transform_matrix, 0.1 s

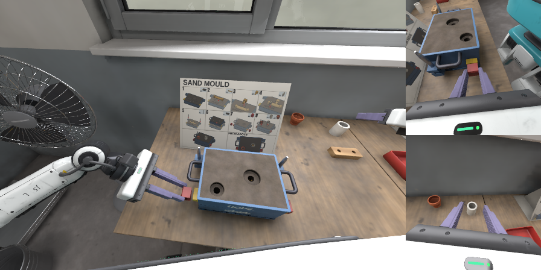R 470 -693 168, 73 -34 -59, -42 -91 0, 60. L 306 46 69, -17 -71 -68, -97 22 0, 32. Base. Head -6 48. Camera 148 -8 513, 66 -7 -75, -10 -99 0
right matrix: 0.534 -0.424 0.731 0.470 -0.248 -0.906 -0.344 -0.693 0.808 0.002 -0.589 0.168; gripper: 0.060
left matrix: -0.153 -0.974 -0.165 0.306 -0.667 0.225 -0.710 0.046 0.729 0.002 -0.684 0.069; gripper: 0.032
base: 0.000 0.000 0.000
head: -0.104 0.846

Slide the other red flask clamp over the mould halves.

right matrix: 0.534 -0.424 0.731 0.470 -0.248 -0.905 -0.344 -0.694 0.808 0.003 -0.589 0.168
left matrix: -0.152 -0.974 -0.165 0.305 -0.666 0.225 -0.712 0.043 0.730 0.001 -0.683 0.070; gripper: 0.023
